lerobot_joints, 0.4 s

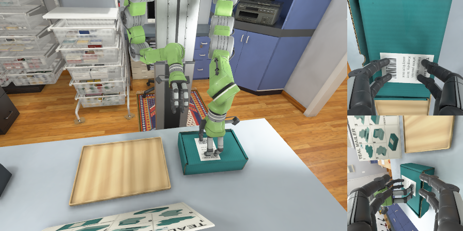R joints -32 -37 40 110 -7 -78 -125, 489 -76 1064, 82 -2 -57, -57 1 -82, 59, tips 19 -38 146, 18 37 147, -18 38 147, -18 -37 146. L joints -18 34 31 27 37 -112 -126, 623 20 969, 1 0 -100, 100 -2 1, 63, tips 18 40 145, 18 -40 146, -18 -37 146, -18 35 144. Torso joints 831. Base. Camera 1032 -207 1500, -74 15 -65, 15 99 5
{"right_j1.pos": -31.7, "right_j2.pos": -36.9, "right_j3.pos": 40.2, "right_j4.pos": 110.0, "right_j5.pos": -7.1, "right_j6.pos": -78.0, "right_j7.pos": -125.0, "right_grip.pos": 47, "right_thumb_x.pos": 18.6, "right_thumb_y.pos": -38.0, "right_thumb_z.pos": 146.4, "right_index_x.pos": 18.4, "right_index_y.pos": 37.3, "right_index_z.pos": 146.6, "right_middle_x.pos": -18.4, "right_middle_y.pos": 37.7, "right_middle_z.pos": 146.9, "right_ring_x.pos": -18.4, "right_ring_y.pos": -37.4, "right_ring_z.pos": 146.5, "left_j1.pos": -18.1, "left_j2.pos": 34.0, "left_j3.pos": 31.3, "left_j4.pos": 27.2, "left_j5.pos": 36.5, "left_j6.pos": -112.1, "left_j7.pos": -126.5, "left_grip.pos": 50, "left_thumb_x.pos": 18.2, "left_thumb_y.pos": 39.9, "left_thumb_z.pos": 145.0, "left_index_x.pos": 18.4, "left_index_y.pos": -39.5, "left_index_z.pos": 145.5, "left_middle_x.pos": -18.4, "left_middle_y.pos": -37.0, "left_middle_z.pos": 145.7, "left_ring_x.pos": -18.4, "left_ring_y.pos": 34.6, "left_ring_z.pos": 144.5, "t1.pos": 831.1, "forward.pos": 0.0, "left.pos": 0.0, "turn_left.pos": 0.0}

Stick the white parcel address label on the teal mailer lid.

{"right_j1.pos": -31.5, "right_j2.pos": -36.6, "right_j3.pos": 40.3, "right_j4.pos": 109.8, "right_j5.pos": -7.0, "right_j6.pos": -78.1, "right_j7.pos": -125.1, "right_grip.pos": 47, "right_thumb_x.pos": 18.6, "right_thumb_y.pos": -38.2, "right_thumb_z.pos": 146.4, "right_index_x.pos": 18.4, "right_index_y.pos": 37.7, "right_index_z.pos": 146.7, "right_middle_x.pos": -18.4, "right_middle_y.pos": 38.1, "right_middle_z.pos": 147.0, "right_ring_x.pos": -18.4, "right_ring_y.pos": -37.8, "right_ring_z.pos": 146.5, "left_j1.pos": -17.9, "left_j2.pos": 35.7, "left_j3.pos": 28.6, "left_j4.pos": 26.1, "left_j5.pos": 35.7, "left_j6.pos": -110.0, "left_j7.pos": -127.7, "left_grip.pos": 74, "left_thumb_x.pos": 18.1, "left_thumb_y.pos": 55.5, "left_thumb_z.pos": 144.9, "left_index_x.pos": 18.4, "left_index_y.pos": -49.2, "left_index_z.pos": 146.0, "left_middle_x.pos": -18.4, "left_middle_y.pos": -55.3, "left_middle_z.pos": 145.2, "left_ring_x.pos": -18.4, "left_ring_y.pos": 69.2, "left_ring_z.pos": 141.9, "t1.pos": 830.6, "forward.pos": 0.0, "left.pos": -0.2, "turn_left.pos": 0.0}
